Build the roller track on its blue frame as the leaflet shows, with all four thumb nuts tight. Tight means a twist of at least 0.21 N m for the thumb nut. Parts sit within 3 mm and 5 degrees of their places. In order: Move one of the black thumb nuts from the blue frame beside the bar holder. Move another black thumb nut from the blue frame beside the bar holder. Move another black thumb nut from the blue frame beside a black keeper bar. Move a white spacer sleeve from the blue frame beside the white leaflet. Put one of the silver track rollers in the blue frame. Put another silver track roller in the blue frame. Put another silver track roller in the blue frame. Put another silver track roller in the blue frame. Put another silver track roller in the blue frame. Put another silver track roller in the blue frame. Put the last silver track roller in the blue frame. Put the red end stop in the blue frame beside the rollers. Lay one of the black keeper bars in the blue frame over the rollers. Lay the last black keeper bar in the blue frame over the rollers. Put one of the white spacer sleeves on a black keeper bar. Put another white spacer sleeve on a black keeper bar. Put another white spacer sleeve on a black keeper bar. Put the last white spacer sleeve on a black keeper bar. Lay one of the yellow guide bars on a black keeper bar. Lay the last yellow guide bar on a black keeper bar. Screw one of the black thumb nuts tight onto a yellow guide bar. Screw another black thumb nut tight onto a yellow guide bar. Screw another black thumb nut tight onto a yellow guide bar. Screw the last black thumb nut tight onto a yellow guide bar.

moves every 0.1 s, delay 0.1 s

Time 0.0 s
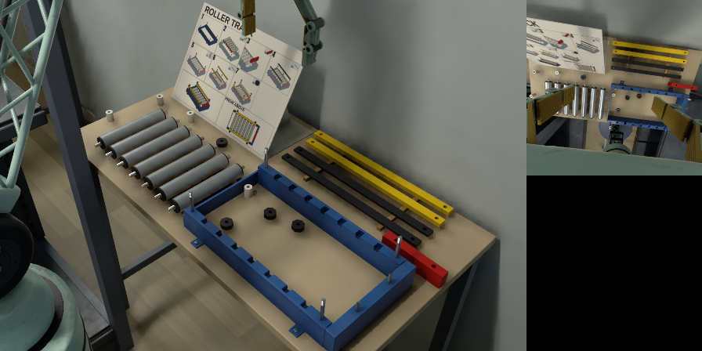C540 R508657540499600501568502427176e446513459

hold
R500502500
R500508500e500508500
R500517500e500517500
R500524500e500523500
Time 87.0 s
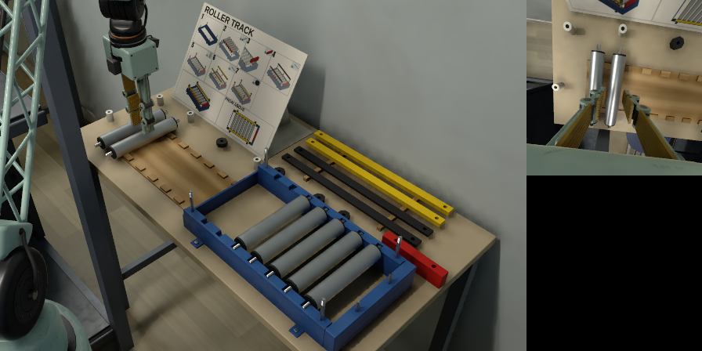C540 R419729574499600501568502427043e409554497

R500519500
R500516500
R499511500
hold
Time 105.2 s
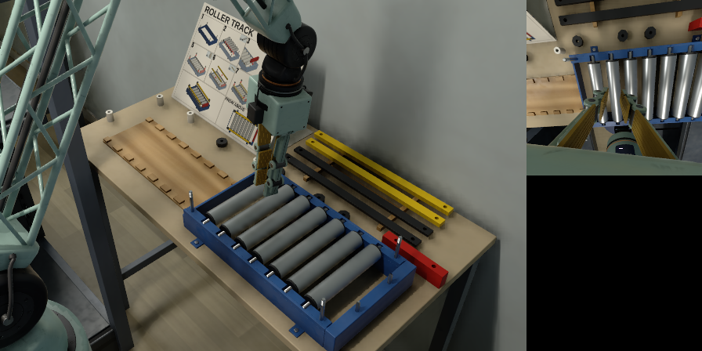C540 R508714495488599498541503409031e461540447

R555497479500526497500
R555500479499526496500
R553500478499525496500
R552499477499525496500
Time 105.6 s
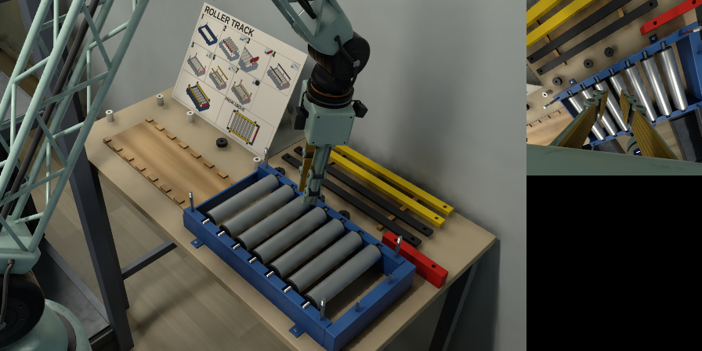C540 R531713486490599502505503400031e472543441

R552498477499525495500
R552499478498525495500
R552500479498525496500
R553501480498526496500
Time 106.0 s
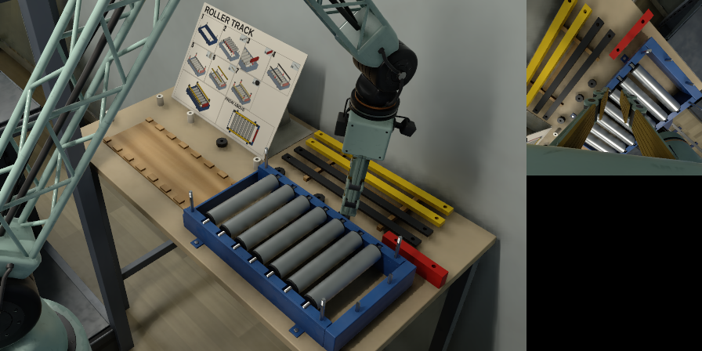C540 R549712477494600504473502404031e479546436

R553505480498526496500
R551511479498525496500
R547519481498522496500
R540524483498518496500
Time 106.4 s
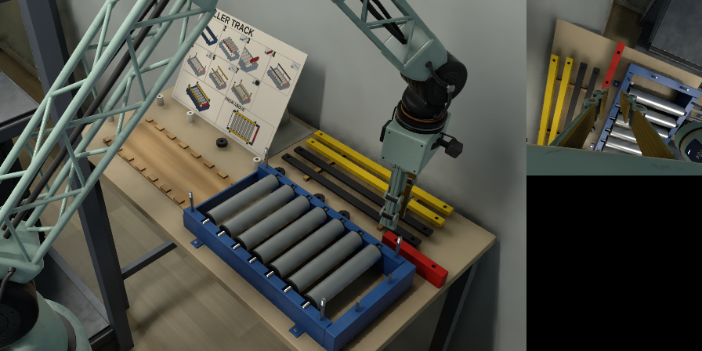C540 R574715467497600503436501423031e494555432

R526530490498512497500
R514530495499506497500
R505524500499502497500
R500515500
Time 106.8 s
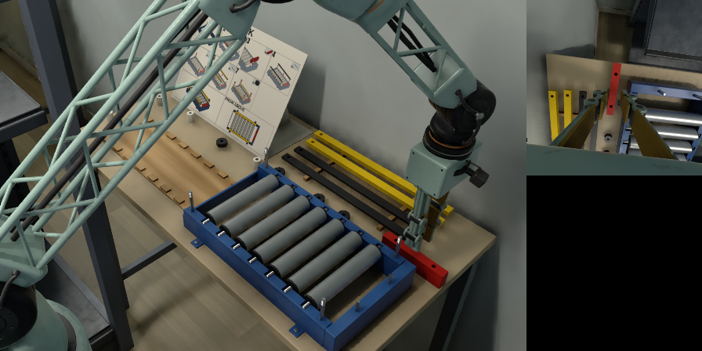C540 R583725463499600502426500433031e502562432

R499507501
hold
R500500501
hold
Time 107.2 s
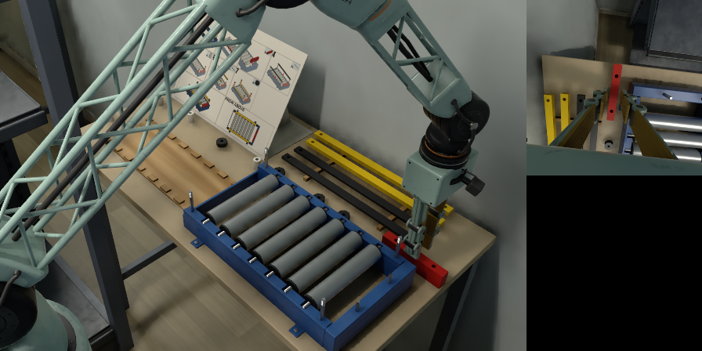C540 R583729463501600501425501434031e503563433

hold
hold
R498506502
R497512504
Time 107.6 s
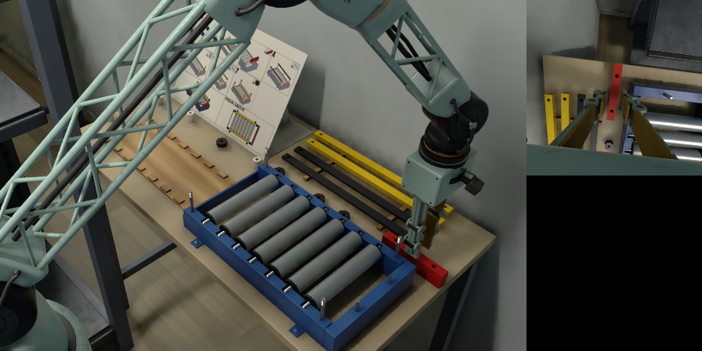C540 R583729463501600501425502433031e503563433

R497517504
R498518502
R499516500
R500511500
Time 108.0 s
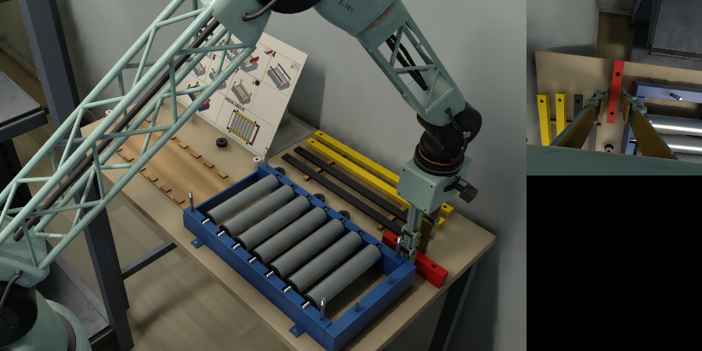C540 R582737464501600501425501433031e506567435

R500504500
hold
R500500500
R500500500500500500484
hold
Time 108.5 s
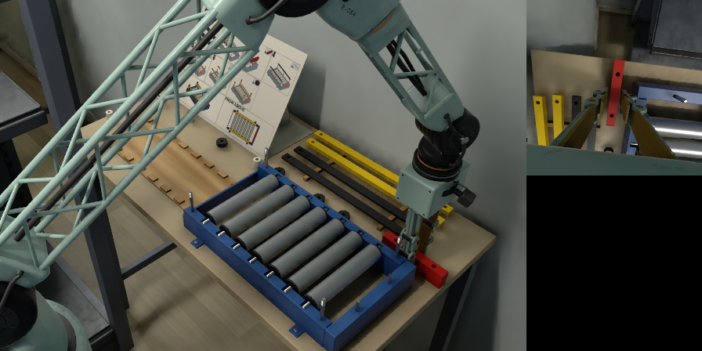C540 R582738464501600501425501433031e506568435

hold
hold
hold
hold
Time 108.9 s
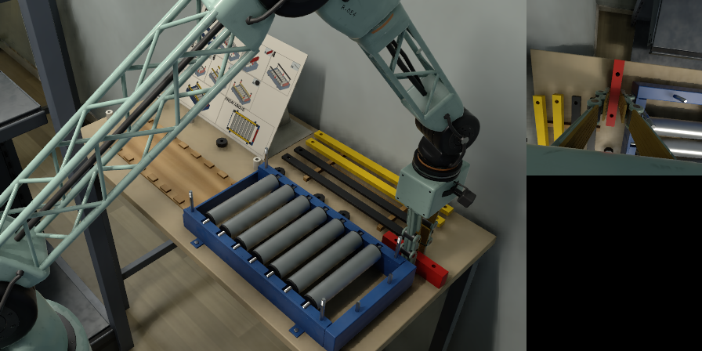C540 R582738464501600501425501433021e506568435

hold
R501500500500500500490
hold
R500500500
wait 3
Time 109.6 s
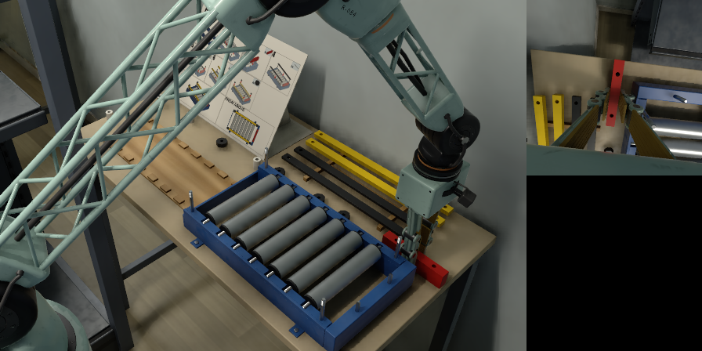C540 R582738464501600501425501433021e506568435

R500493500
R500484501
R500470500500501500500
R499461499500502500500
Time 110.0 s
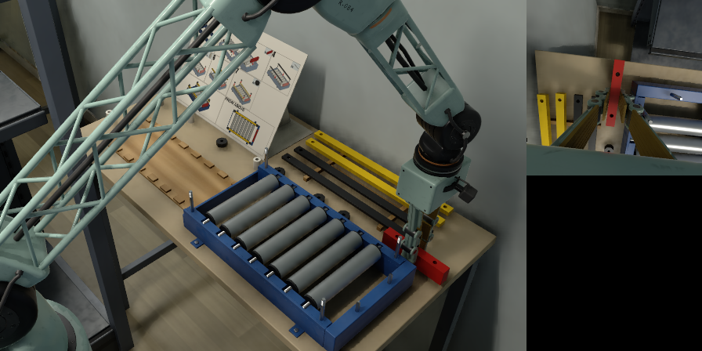C540 R582734465501600501425502434021e505566435

R496454497500504500500
R495453495500507501500
R494458492500511501500
R492464489500513501500
